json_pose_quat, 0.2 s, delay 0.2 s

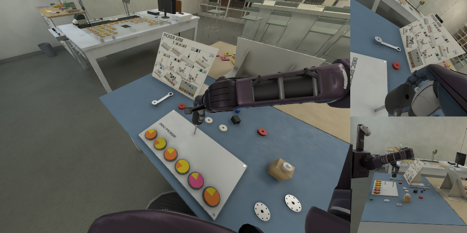R 437 -22 159, 1 -3 -100, 96 28 0, 39, tips 13 12 104, 20 63 106, 6 64 105, -9 35 47, -18 35 43. Base. Camera 126 13 512, 62 12 -78, 19 -98 0
{"arm": {"position": [0.437, -0.022, 0.159], "rotation": [0.012, 0.598, 0.801, -0.008], "gripper": 0.039, "thumb": [0.013, 0.012, 0.104], "index": [0.020, 0.063, 0.106], "middle": [0.006, 0.064, 0.105], "ring": [-0.009, 0.035, 0.047], "little": [-0.018, 0.035, 0.043]}, "base": [0.000, 0.000, 0.000]}

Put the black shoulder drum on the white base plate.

{"arm": {"position": [0.436, -0.022, 0.145], "gripper": 0.024, "thumb": [0.014, 0.035, 0.099], "index": [0.019, 0.052, 0.103], "middle": [0.005, 0.053, 0.102], "little": [-0.018, 0.035, 0.042]}}
